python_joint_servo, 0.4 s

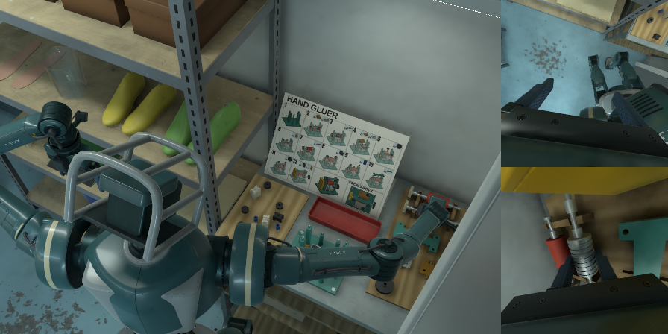R joints 41 73 -61 42 -71 34 -114, 456 -742 42, 53 -21 -82, -77 28 -57, 39. L joints 130 60 -75 129 -40 112 -118, 229 221 432, 0 0 -100, -34 -94 0, 110. Torso joints 384. Base. Camera -475 -289 1421, 61 8 -79, 10 -99 -2
right.servo_j([0.720, 1.269, -1.069, 0.733, -1.244, 0.600, -1.983])
right.gripper.move(0.039)
left.servo_j([2.270, 1.051, -1.309, 2.244, -0.695, 1.959, -2.063])
left.gripper.move(0.110)
torso.move(0.384)
base.move(0.000, 0.000, 0.000)

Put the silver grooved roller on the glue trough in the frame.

right.servo_j([0.739, 1.312, -1.078, 0.791, -1.276, 0.616, -1.931])
right.gripper.move(0.029)
left.servo_j([2.270, 1.053, -1.309, 2.245, -0.695, 1.959, -2.063])
